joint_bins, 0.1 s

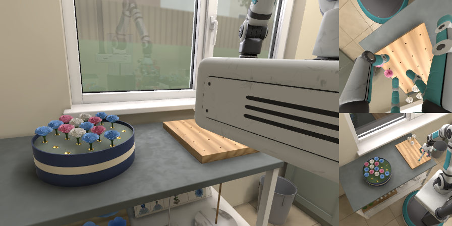R joints 38 23 127 4 29 -32, 395 -251 181, 4 1 -100, 98 -18 4, 56, tips 0 -36 147, 113 -36 129, 21 29 147, -21 29 147, -110 -36 132. Torso joints 767. Base. Camera 8 370 347, 76 -59 -28, -61 -79 3

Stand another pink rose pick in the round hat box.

137 133 123 128 129 123 90 128 128 128 128 128 128 128 128 128 128 128 128 128 128 128 128 128 128 128
